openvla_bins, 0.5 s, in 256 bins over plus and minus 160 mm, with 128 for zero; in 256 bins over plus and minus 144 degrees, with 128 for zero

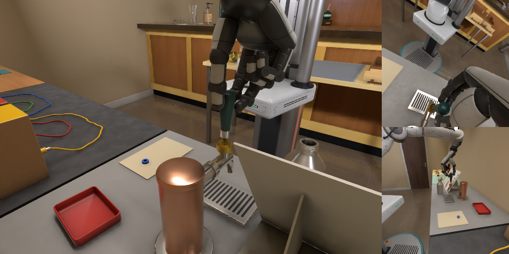R 71 -51 444, -21 95 25, 72 -2 69, 27, tips 21 38 177, 34 87 178, 8 86 178, -14 57 94, -30 56 85. Base. Camera 415, -2 -89 -45

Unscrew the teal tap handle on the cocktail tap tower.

125 127 129 127 101 115 13 130 145 123 127 120 125 128 121 125 128 129 126 128 128 126 128 128 128
